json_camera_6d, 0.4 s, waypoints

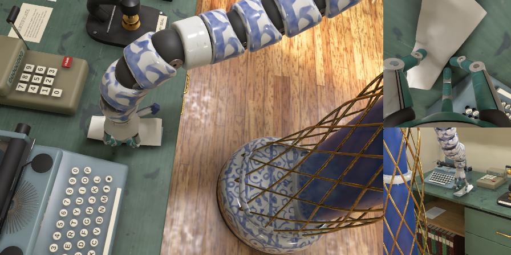R -188 32 907, -13 42 90, -5 90 -43, 39, tips 0 -52 146, 14 7 146, -13 8 146. Camera 1664, 12 -41 -90
{"arm": {"position": [-0.188, 0.032, 0.907], "rotation": [0.990, 0.103, 0.095, -0.052, 0.901, -0.431], "gripper": 0.039, "thumb": [0.000, -0.052, 0.146], "index": [0.014, 0.007, 0.146], "middle": [-0.013, 0.008, 0.146]}}

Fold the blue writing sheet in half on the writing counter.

{"arm": {"position": [-0.192, 0.024, 0.923], "rotation": [0.989, 0.124, 0.081, -0.079, 0.905, -0.418], "gripper": 0.039, "thumb": [0.000, -0.052, 0.146], "index": [0.014, 0.007, 0.146], "middle": [-0.013, 0.008, 0.146]}}
